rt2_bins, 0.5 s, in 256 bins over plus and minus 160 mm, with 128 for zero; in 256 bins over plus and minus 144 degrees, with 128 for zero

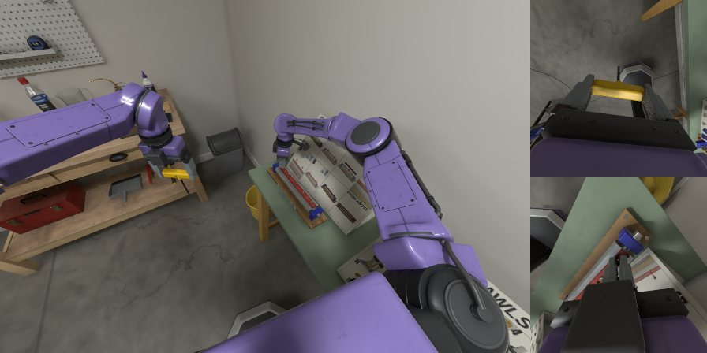R 641 -301 93, 0 0 -100, 86 -51 0, 8. L 547 93 287, 0 1 -100, -43 -90 -1, 83. Base. Camera 123 -26 691, 61 -22 -76, -35 -94 0

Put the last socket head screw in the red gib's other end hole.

0 128 128 127 128 128 71 254 128 128 128 128 128 128 56 128 128 128
